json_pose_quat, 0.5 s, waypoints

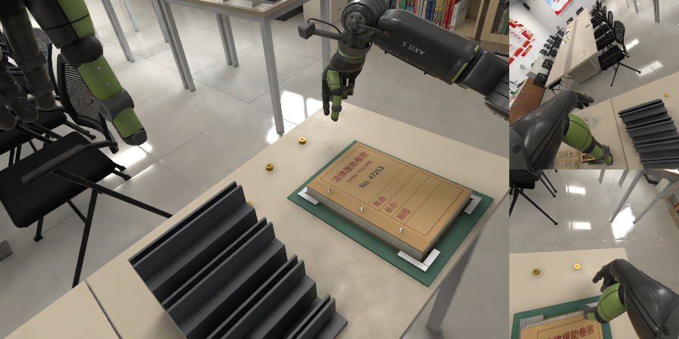R 549 -492 111, -7 42 -90, 61 -70 -37, 32, tips 15 14 125, 15 79 126, 6 44 75, -10 40 66, -21 39 60. L 515 29 450, 0 0 -100, -100 0 0, 96, tips 15 12 123, 21 -106 124, 4 -106 125, -13 -107 122, -28 -104 102. Camera 270 132 567, 49 -57 -66, -83 -53 -16
{"right": {"position": [0.549, -0.492, 0.111], "rotation": [0.216, -0.922, -0.320, -0.036], "gripper": 0.032, "thumb": [0.015, 0.014, 0.125], "index": [0.015, 0.079, 0.126], "middle": [0.006, 0.044, 0.075], "ring": [-0.010, 0.040, 0.066], "little": [-0.021, 0.039, 0.060]}, "left": {"position": [0.515, 0.029, 0.450], "rotation": [0.000, -0.707, 0.707, 0.001], "gripper": 0.096, "thumb": [0.015, 0.012, 0.123], "index": [0.021, -0.106, 0.124], "middle": [0.004, -0.106, 0.125], "ring": [-0.013, -0.107, 0.122], "little": [-0.028, -0.104, 0.102]}}

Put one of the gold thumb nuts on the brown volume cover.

{"right": {"position": [0.607, -0.493, 0.073], "rotation": [0.074, -0.895, -0.440, -0.011], "gripper": 0.021, "thumb": [0.015, 0.022, 0.124], "index": [0.015, 0.069, 0.125], "ring": [-0.010, 0.040, 0.067]}}
